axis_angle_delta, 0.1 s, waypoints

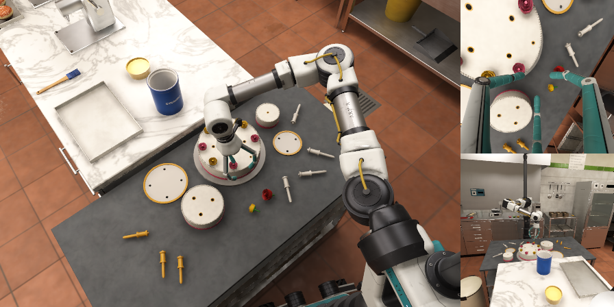R 231 -556 144, -19 9 -98, -29 95 14, 64, tips 0 -38 200, 33 19 199, -33 19 199. Base. Camera 398 22 1258, -12 -50 -86, -96 28 -3

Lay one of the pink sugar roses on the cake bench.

position: 0.6 -2.6 -0.2; rotation: -0.31 -0.74 0.60 7.8; gripper: 6.5; thumb: 0.0 -0.1 0.0; index: 0.1 0.1 0.0; middle: 0.0 0.0 0.0
base: 0.0 0.0 0.0
